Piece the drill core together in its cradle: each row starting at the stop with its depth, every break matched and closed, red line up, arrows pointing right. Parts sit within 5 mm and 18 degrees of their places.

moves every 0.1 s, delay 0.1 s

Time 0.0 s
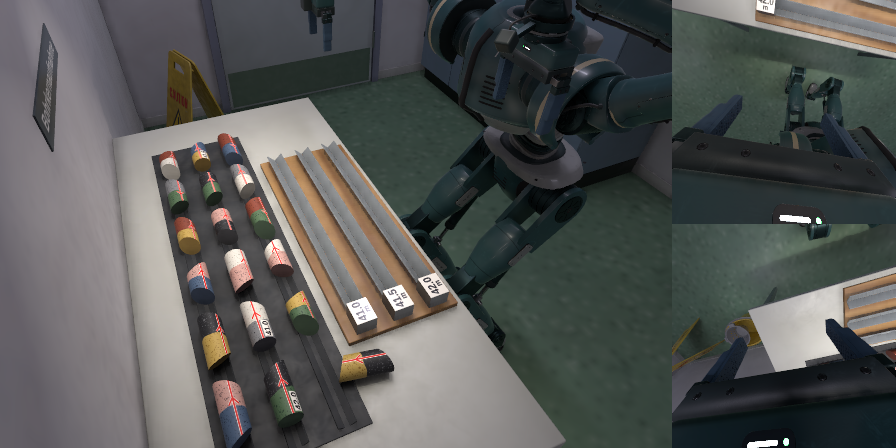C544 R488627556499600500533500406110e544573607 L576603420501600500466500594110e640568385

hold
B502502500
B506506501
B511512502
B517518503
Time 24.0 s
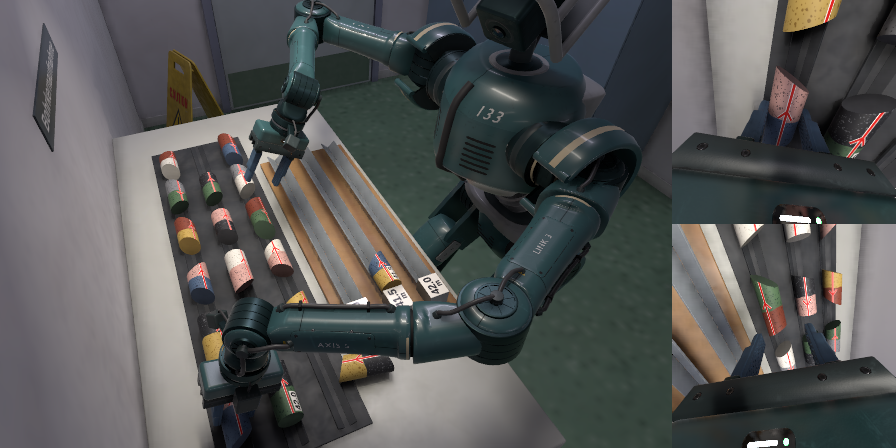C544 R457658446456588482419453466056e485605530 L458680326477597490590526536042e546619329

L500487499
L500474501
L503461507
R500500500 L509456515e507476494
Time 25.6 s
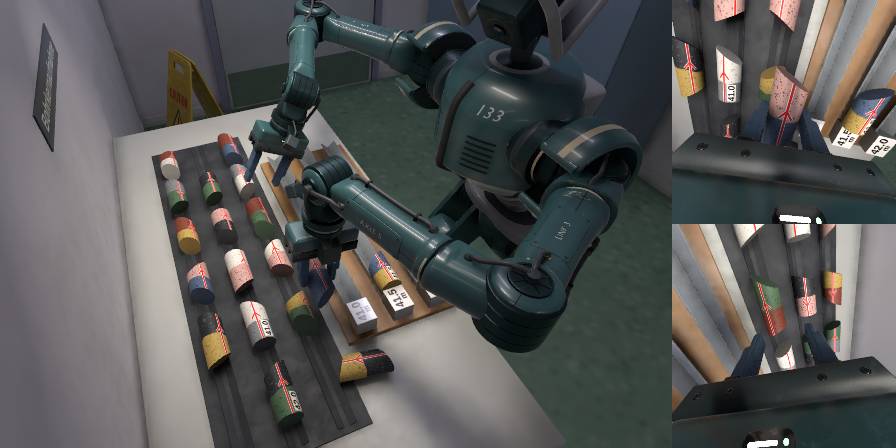C544 R457658446456588482419453466056e485604530 L492659379491600497592509537042e549607326

L530500548503500495500
L529501548503500496500
L529503547502500496500
L527505544502500497500e480498522
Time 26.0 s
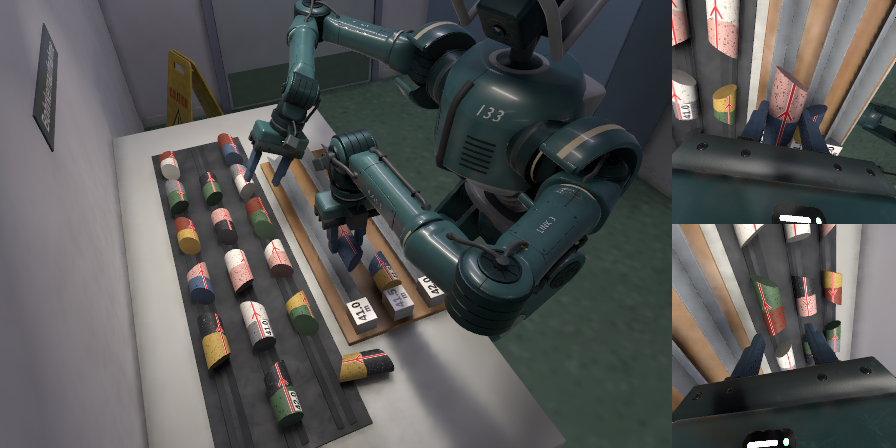C544 R457658446456588482419453466056e485604530 L505660400497600500593503538042e543607332

L520509533
L512511521
L506507510
hold
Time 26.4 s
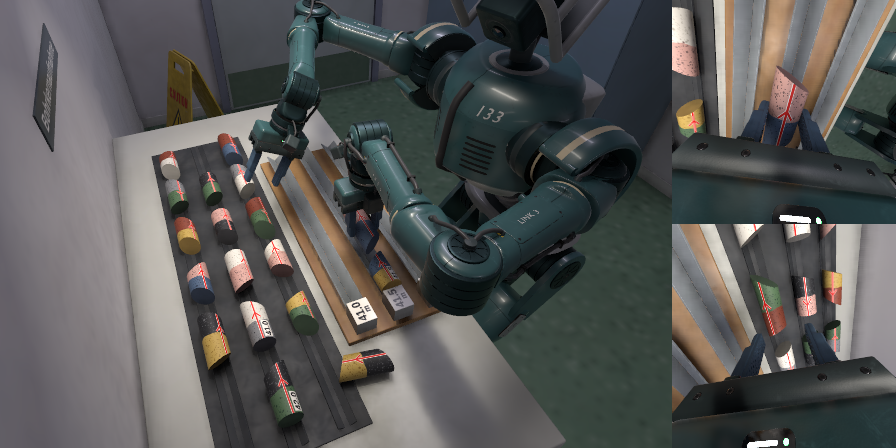C544 R457658446456588482419453466056e485604530 L513664412499600502593500538042e536608339

hold
R500500500
L500500500
L501507498499500499500
L502514497
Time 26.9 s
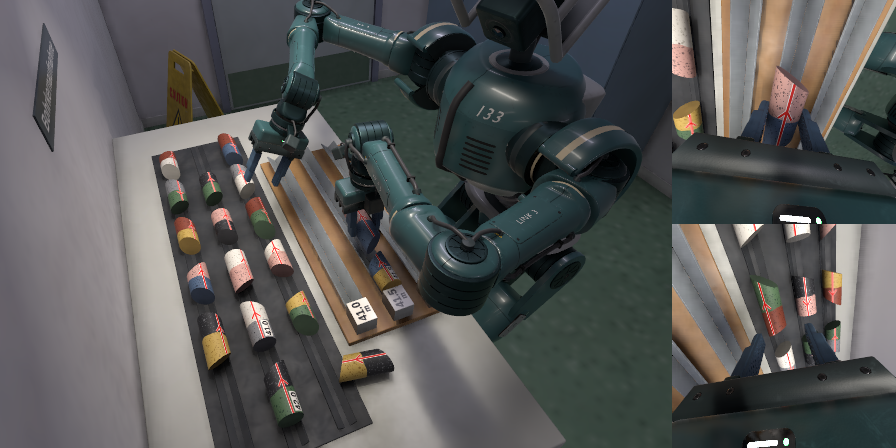C544 R457658446456588482419453466056e485604530 L513665412499600502593500538042e536608339

L501516497498500500500
L502514497
L502512498499500500500
L501509498499500500500
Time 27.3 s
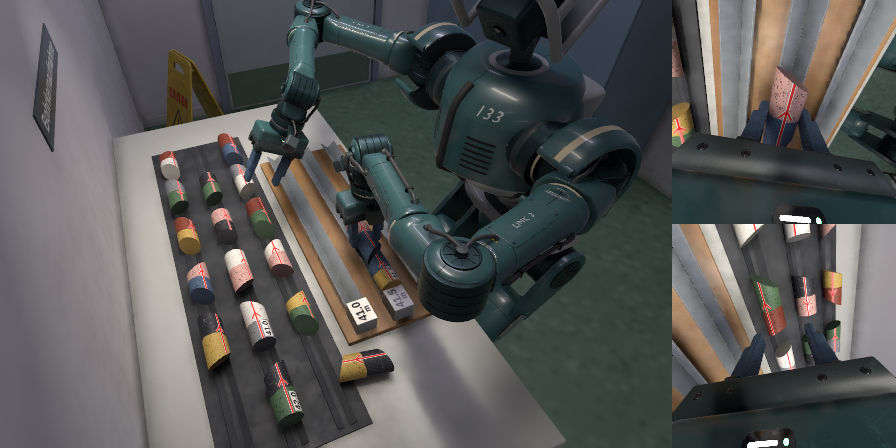C544 R457658446456588482419453466056e485604530 L514672411500600499593500538042e535612339

L500507498
L501506498
L501504499
L500502500
